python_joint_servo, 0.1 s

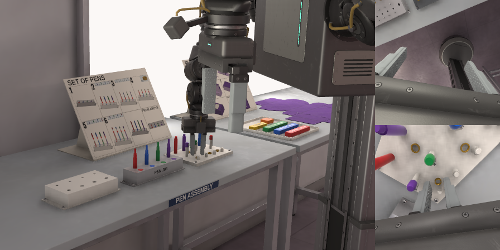R joints 63 92 -134 109 -19 -17 11, 143 -576 897, 0 0 -100, -99 11 0, 24. L joints -31 134 26 119 -60 25 148, 435 414 1271, 0 0 -100, 0 -100 0, 110. Torso joints 937. Base. Camera 730 1197 1465, -29 -93 -25, -96 29 3
right.servo_j([1.095, 1.598, -2.345, 1.895, -0.330, -0.294, 0.188])
right.gripper.move(0.024)
left.servo_j([-0.538, 2.336, 0.452, 2.079, -1.043, 0.441, 2.578])
left.gripper.move(0.110)
torso.move(0.937)
base.move(0.000, 0.000, 0.000)

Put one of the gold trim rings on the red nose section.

right.servo_j([1.072, 1.555, -2.362, 1.866, -0.298, -0.289, 0.208])
